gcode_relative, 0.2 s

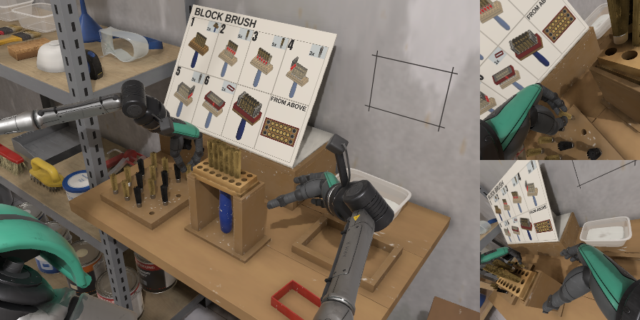R 615 -165 146, -19 86 -47, 98 13 -17, 96, tips 15 -12 123, 21 106 124, 4 106 125, -12 107 122, -28 104 102. L 634 126 84, 0 0 -100, -97 26 0, 6, tips 15 -36 124, 24 -56 125, 6 -57 125, -10 -40 58, -21 -40 53. Base. Camera -27 -575 692, 66 54 -53, 63 -78 -1

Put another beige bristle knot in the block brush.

T2 G91 G1 X0.2 Y0.1 Z20.2 A0.1 B0.3 C1.0 S0.0
